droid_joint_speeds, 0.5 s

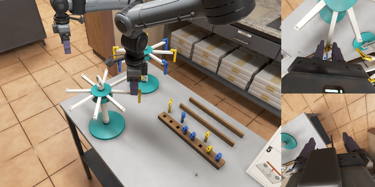R joints 29 -2 -4 75 -1 -98 5, 608 -210 1024, 9 0 -100, 0 -100 0, 94. L joints 87 44 -114 110 -65 -12 -51, 418 225 1029, 3 -1 -100, -41 -91 -1, 28. Torso joints 698. Base. Camera 643 820 1594, -28 -68 -68, -92 39 0

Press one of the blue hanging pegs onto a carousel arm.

[0.00, 0.00, 0.00, 0.00, 0.00, 0.00, 0.00, 0.00, 0.05, 0.04, 0.02, 0.07, -0.06, 0.02, 0.05, 0.71, 0.001, 0.000, 0.000, 0.000]
